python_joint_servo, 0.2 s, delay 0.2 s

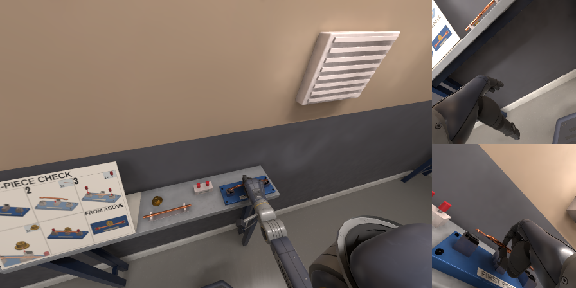R joints -13 -25 18 106 3 4 1, 470 -260 938, 75 -8 -65, 65 -1 76, 0, tips 17 35 106, 19 54 107, 6 45 63, -10 43 56, -22 42 51. L joints 1 -53 -6 86 25 19 -23, 168 172 698, 24 0 -97, -97 -8 -23, 96, tips 15 12 123, 21 -106 124, 4 -106 125, -13 -107 122, -28 -104 102. Torso joints 655. Base. Head -15 40. Camera 112 -23 1526, 74 -20 -64, -26 -97 0
right.servo_j([-0.227, -0.432, 0.312, 1.843, 0.058, 0.074, 0.021])
right.gripper.move(0.000)
right.move_thumb(0.017, 0.035, 0.106)
right.move_index(0.019, 0.054, 0.107)
right.move_middle(0.006, 0.045, 0.063)
right.move_ring(-0.010, 0.043, 0.056)
right.move_little(-0.022, 0.042, 0.051)
left.servo_j([0.020, -0.927, -0.110, 1.506, 0.438, 0.335, -0.394])
left.gripper.move(0.096)
left.move_thumb(0.015, 0.012, 0.123)
left.move_index(0.021, -0.106, 0.124)
left.move_middle(0.004, -0.106, 0.125)
left.move_ring(-0.013, -0.107, 0.122)
left.move_little(-0.028, -0.104, 0.102)
torso.move(0.655)
base.move(0.000, 0.000, 0.000)
head.move(-0.263, 0.699)

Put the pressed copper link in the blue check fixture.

right.servo_j([-0.220, -0.422, 0.301, 1.792, 0.055, 0.115, 0.017])
right.move_thumb(0.018, 0.041, 0.104)
right.move_index(0.020, 0.049, 0.105)
right.move_ring(-0.011, 0.042, 0.056)
